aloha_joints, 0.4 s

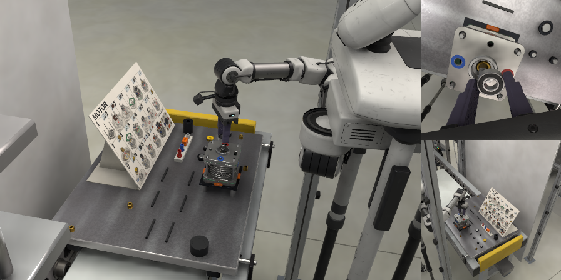R joints 105 99 -74 131 -73 96 3, 512 -217 193, 0 -1 -100, 42 -91 1, 34. Torso joints 684. Base. Camera 451 971 965, 7 -83 -56, -99 -11 3
[1.838, 1.736, -1.287, 2.278, -1.269, 1.675, 0.051, 0.31, 0.684, 0.000, 0.000, 0.000]

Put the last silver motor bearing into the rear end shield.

[1.829, 1.731, -1.298, 2.304, -1.273, 1.659, 0.083, 0.00, 0.684, 0.000, 0.000, 0.000]
